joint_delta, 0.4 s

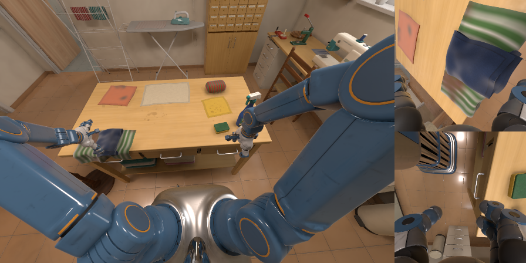R joints -20 17 -30 136 -25 28 13, 328 -231 1052, 0 0 -100, 100 0 0, 56, tips 0 -40 116, 15 39 118, -15 39 118. L joints 40 38 -11 94 59 20 -81, 480 537 984, 55 2 -83, -77 -39 -51, 115, tips 0 92 100, 15 -88 105, -15 -90 103. Torso joints 291. Camera 51 -5 1613, 56 -4 -83, -7 -100 0

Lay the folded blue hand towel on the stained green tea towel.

R500500500500500500500499t500501500i500500500m500500500 L490511495497558482613500t500500500i500498498m500499499
